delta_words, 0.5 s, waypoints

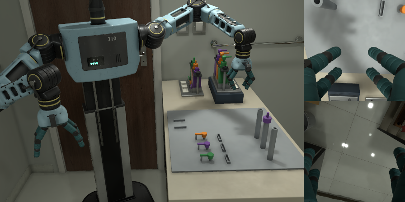R -306 472 714, 0 100 0, 94 0 34, 112, tips 19 -66 131, 19 66 131, -19 66 131, -19 -66 131. L 375 486 1166, -1 100 1, -100 -1 -2, 38, tips 19 28 131, 19 -27 131, -19 -28 131, -19 27 131. Base. Camera 720, -2 43 90, 100 4 0

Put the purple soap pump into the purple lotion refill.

R right 0 tipaway 0 L right 40 down 1 near 102 ccw 36 close 1t500500500i500500500m500500500r500500500 B500500500
